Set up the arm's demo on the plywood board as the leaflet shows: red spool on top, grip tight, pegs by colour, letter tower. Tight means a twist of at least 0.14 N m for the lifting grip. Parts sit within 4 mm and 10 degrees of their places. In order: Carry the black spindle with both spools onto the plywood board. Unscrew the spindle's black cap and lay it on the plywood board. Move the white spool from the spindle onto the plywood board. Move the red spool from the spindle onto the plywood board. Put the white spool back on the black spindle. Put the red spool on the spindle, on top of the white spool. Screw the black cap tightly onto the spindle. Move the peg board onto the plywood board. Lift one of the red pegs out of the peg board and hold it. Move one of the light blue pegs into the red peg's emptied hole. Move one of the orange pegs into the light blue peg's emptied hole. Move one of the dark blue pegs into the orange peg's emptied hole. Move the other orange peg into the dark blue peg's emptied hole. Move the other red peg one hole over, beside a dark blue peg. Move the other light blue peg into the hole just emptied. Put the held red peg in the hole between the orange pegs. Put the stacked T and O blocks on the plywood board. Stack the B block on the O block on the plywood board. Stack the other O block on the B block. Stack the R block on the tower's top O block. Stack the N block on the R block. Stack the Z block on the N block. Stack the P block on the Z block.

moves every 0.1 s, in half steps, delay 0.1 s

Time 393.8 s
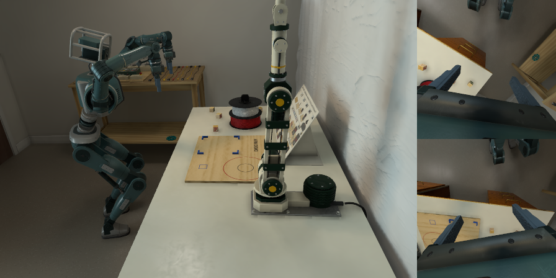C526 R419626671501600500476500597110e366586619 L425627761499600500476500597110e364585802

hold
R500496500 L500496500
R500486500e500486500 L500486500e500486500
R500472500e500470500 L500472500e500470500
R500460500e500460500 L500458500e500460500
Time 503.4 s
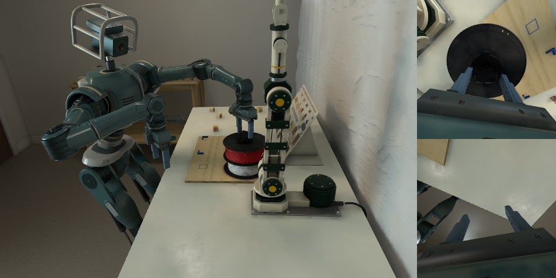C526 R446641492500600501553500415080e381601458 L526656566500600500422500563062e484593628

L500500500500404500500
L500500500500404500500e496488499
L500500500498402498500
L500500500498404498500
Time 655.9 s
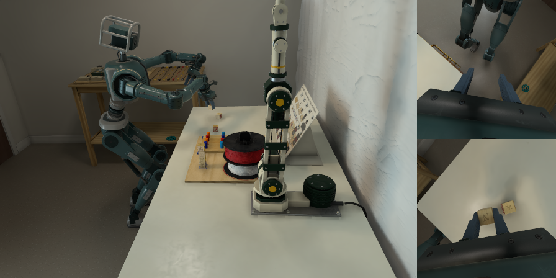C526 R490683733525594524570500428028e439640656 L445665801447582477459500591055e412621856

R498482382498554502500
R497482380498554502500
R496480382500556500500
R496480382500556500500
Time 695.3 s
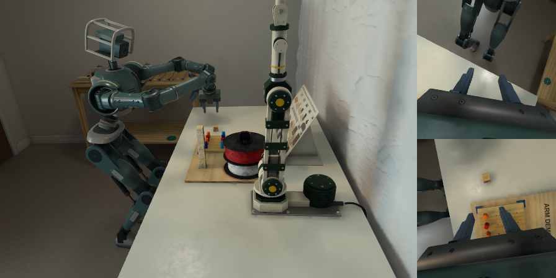C526 R491661655502594534600500495055e427621601 L457664722443582491484500599055e438620784

R516580589502496500500
R513574583
R511566573500498498500
R510550555500498498500
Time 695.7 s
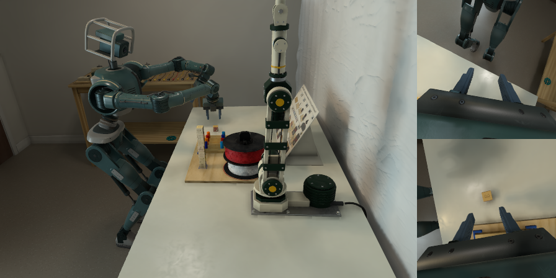C526 R494678674500594534600501497055e432629615 L457665722443582491484500599055e438620784

R506532536
R504516518
R501504506
hold
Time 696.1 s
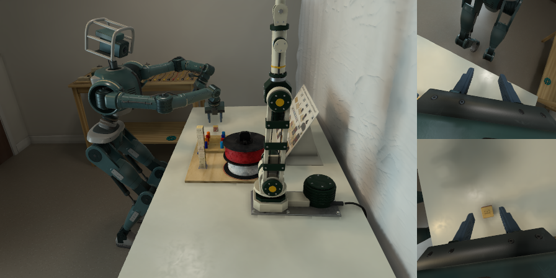C526 R495684681501594534600500498055e433631620 L457665722443582491484500599055e438620784

R500500500
hold
R500508500
R498524500
R498538500
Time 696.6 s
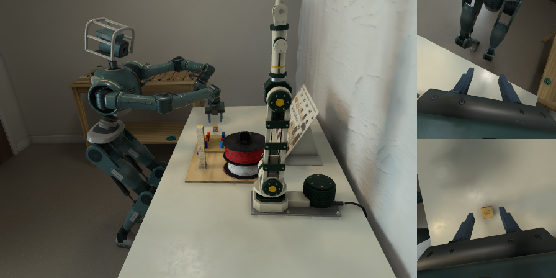C526 R495686681501594534600500498055e433632620 L457665722443582491484500599055e438620784

R500544502
R500542502
R500534500
R500520498
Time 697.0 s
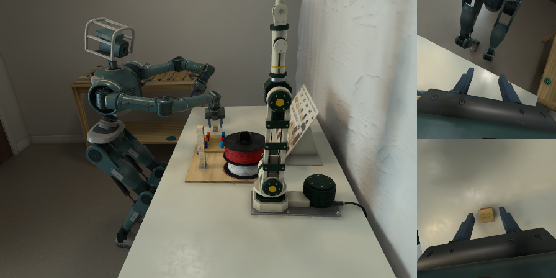C526 R495695681501594534600500498055e433637621 L457665722443582491484500599055e438620784

R500508500
hold
hold
hold
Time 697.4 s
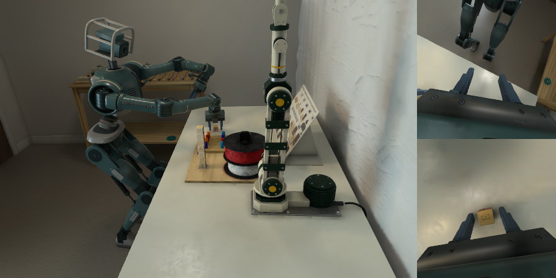C526 R495697681501594534600500498055e433637622 L457665722443582491484500599055e438620784

hold
hold
R500498500
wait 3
R500500500500500500460
R500500500500500500460
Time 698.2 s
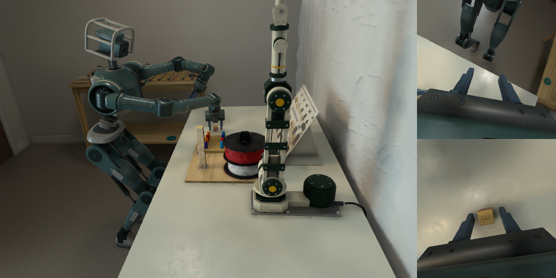C526 R495697681501594534600500497052e433637622 L457665722443582491484500599055e438620784

R500500500500500500460
R500500500500500500460
R500500500500500500466
hold
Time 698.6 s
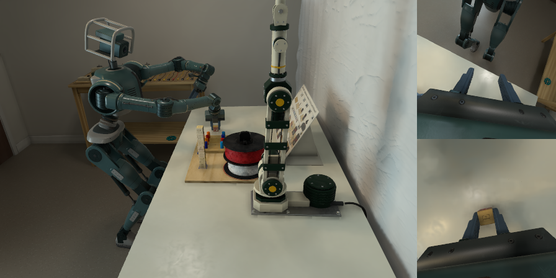C526 R495697681501594534600500497028e433637622 L457665722443582491484500599055e438620784

hold
hold
R500488500
R500466498
R497446488500506500500
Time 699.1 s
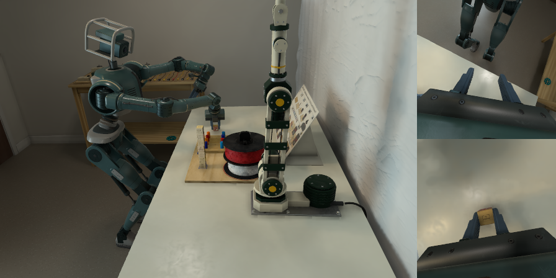C526 R495693681501594534600500497028e433635621 L457665722443582491484500599055e438620784

R494436473500514500500
R491428451500526500500
R486422431500536500500
R484418420500542500500
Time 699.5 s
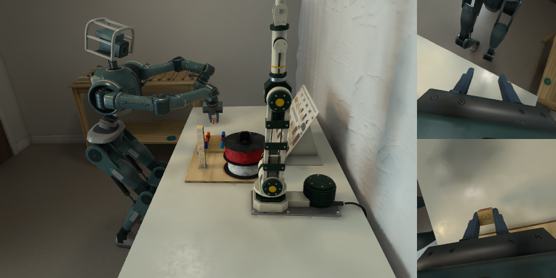C526 R493677671508594533598499479028e430627607 L457665722443582491484500599055e438620784

R483418416500544502500
R483418416500542502500
R483416416500542500500
R483416416500544500500
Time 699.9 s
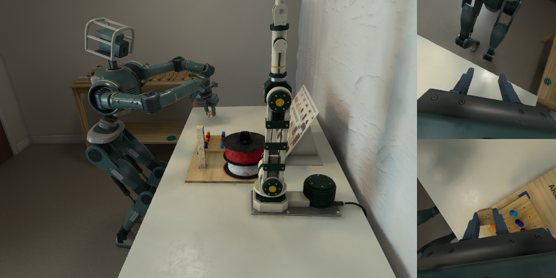C526 R489659652518594529585500448028e421618590 L457665722443582491484500599055e438620784

R483418416498544502500
R482422412498544500500
R479428408500544500500
R478440402500546500500
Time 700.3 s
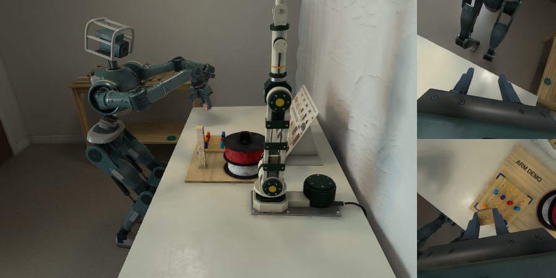C526 R484640630528594521559500420028e411611580 L457665722443582491484500599055e438620784

R476456393498546500500
R475474389498544500500e443488458
R474488385500544500500
R473494381500544500500
